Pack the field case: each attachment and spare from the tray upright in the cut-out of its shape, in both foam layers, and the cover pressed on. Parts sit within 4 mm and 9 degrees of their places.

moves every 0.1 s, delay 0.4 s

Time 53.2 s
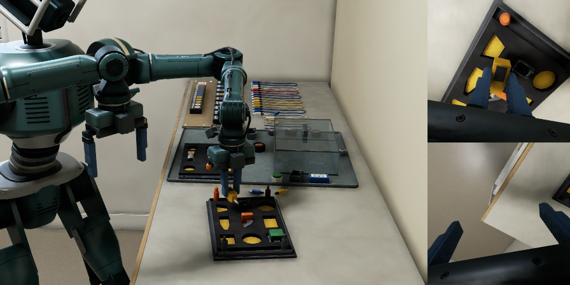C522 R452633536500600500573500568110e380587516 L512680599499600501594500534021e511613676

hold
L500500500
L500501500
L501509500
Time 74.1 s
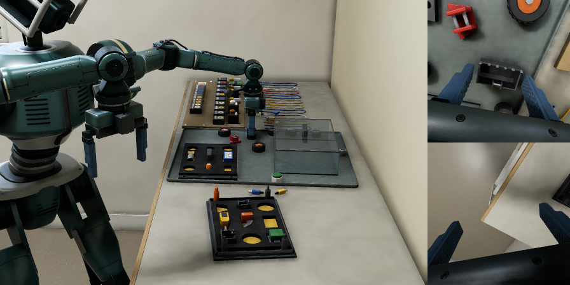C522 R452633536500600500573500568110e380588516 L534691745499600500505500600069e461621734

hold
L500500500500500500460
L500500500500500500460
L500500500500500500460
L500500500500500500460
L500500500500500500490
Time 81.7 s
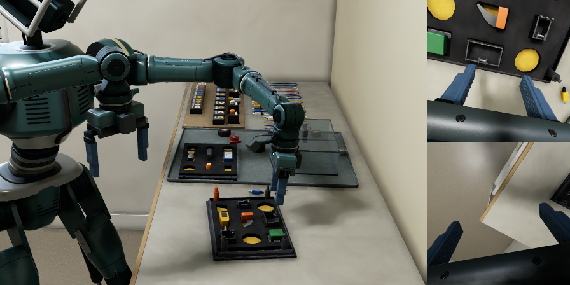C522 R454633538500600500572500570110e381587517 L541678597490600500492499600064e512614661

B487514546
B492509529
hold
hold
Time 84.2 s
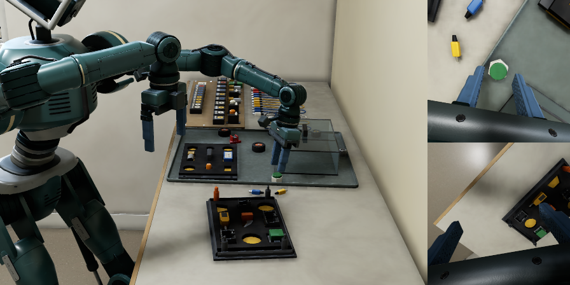C522 R474633572500600500553500585110e410587534 L547686655483598495470499595041e501618706

hold
hold
L500501500500500500460
hold
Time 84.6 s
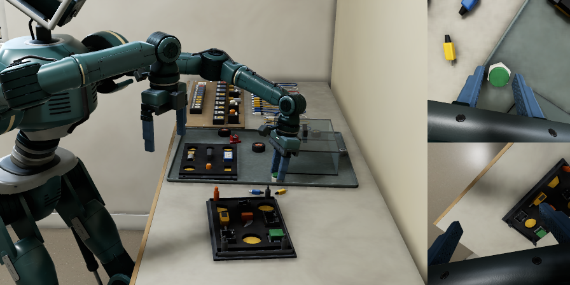C522 R474633572500600500553500585110e410587534 L547692655483599495470499596041e501621705

hold
hold
hold
hold
L498492501
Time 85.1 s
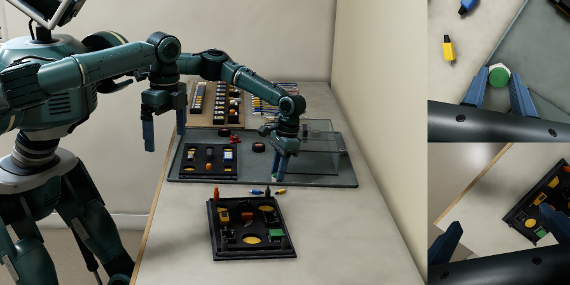C522 R474633572500600500553500585110e410587534 L547692655483599495470499596030e501621705

L496478503
L489469510
L477470520500499500500e490483537
L467479529500497501500e483486547
L462489533500496501500
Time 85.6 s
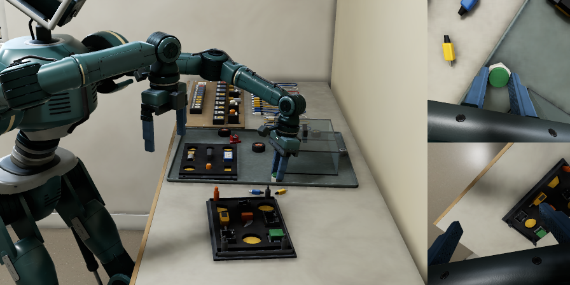C522 R474633572499600500553500585110e410588534 L547691655483598495470499596029e501620706

L460496535500496501500
L460499536500496501500
L459500536500496501500
L459500535500496501500
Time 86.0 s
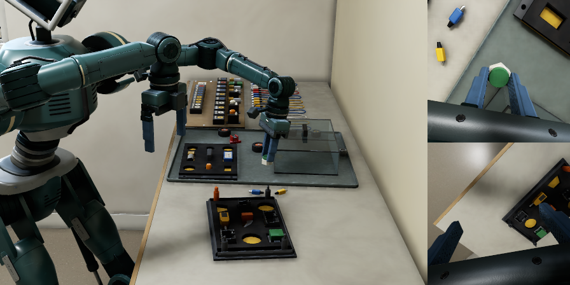C522 R474633572499600500553500585110e410588534 L538680663484599495469500595029e496614720

L461500535500496500500
L464500537500496500500
L466501538500496501500
L465501538500496501500
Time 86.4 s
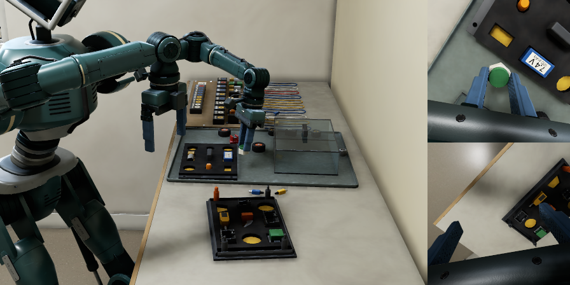C522 R474633572499600500553500585110e410588534 L522678677484599494463500593029e484614739

Re500500500 L463502535500496501500e452502525
L461502533500497500500e449503521
L462503528500498500500e450503517
L467504522501498501500
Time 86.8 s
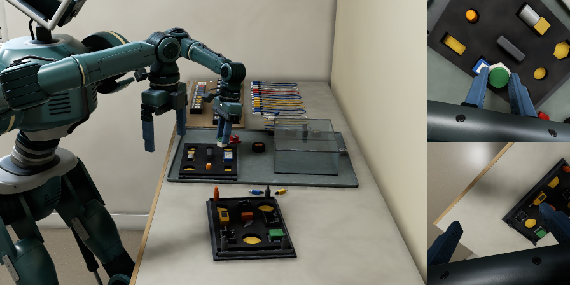C522 R474633572499600500553500585110e410588534 L506678693485599493458500591029e466614754

L477504513
L490502506
L498500502500500500500
hold
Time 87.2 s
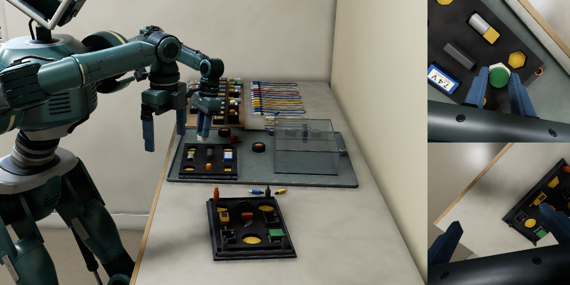C522 R474633572499600500553500585110e410588534 L492679705485599492454501589029e445615764

L500500500
L500506500
L500516500
L500520501
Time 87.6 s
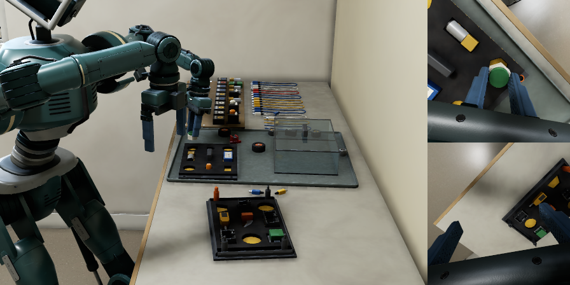C522 R474633572499600500553500585110e410588534 L484680710485599492452499588029e438614765

L500516501
L500511500
L500509500
L500508500
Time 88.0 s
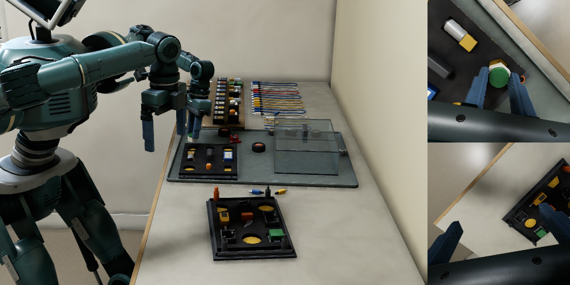C522 R474633572500600500553500585110e410588534 L484683710485599492452500588029e438614765

L500507500
L500504500
hold
hold
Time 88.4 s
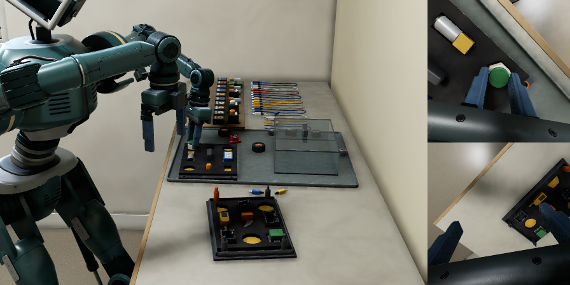C522 R474633572500600500553500585110e410588534 L484689710485599492452500588029e440613765

L500500500500500500526
L500499500
L500498500
L501495501
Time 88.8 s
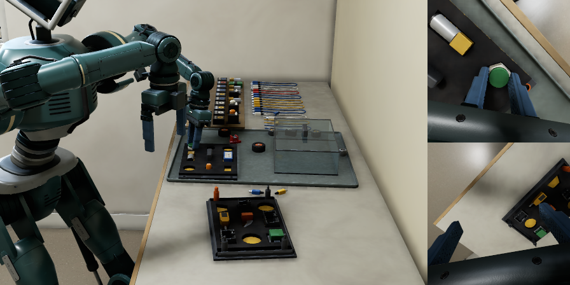C522 R474633572500600500553500585110e410588534 L484691710485599492452500588029e441613765

L504486505
L509477511500499499500e490503502
L519480525502498498500e488504503
L528488539503497496500e492503501
